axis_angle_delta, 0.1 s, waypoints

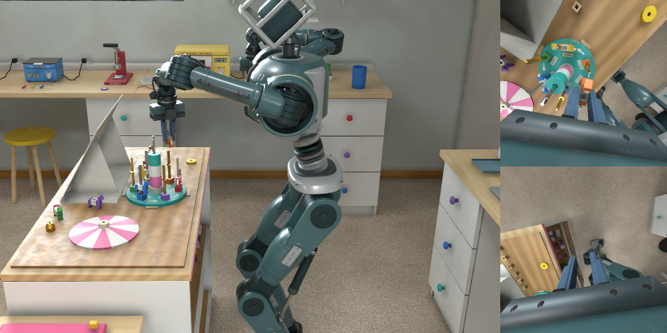R 123 -461 280, 0 0 -100, -100 0 0, 24. L 426 -78 206, 0 0 -100, -91 -41 0, 15. Base. Camera 198 1860 887, -2 -93 -38, -100 3 0

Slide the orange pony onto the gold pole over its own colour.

right position: 0.0 0.0 0.0; rotation: -0.64 0.37 0.67 0.5
left position: 0.4 -1.5 -0.3; rotation: -0.03 0.01 1.00 13.8; gripper: 0.7
base: 0.0 0.0 0.0
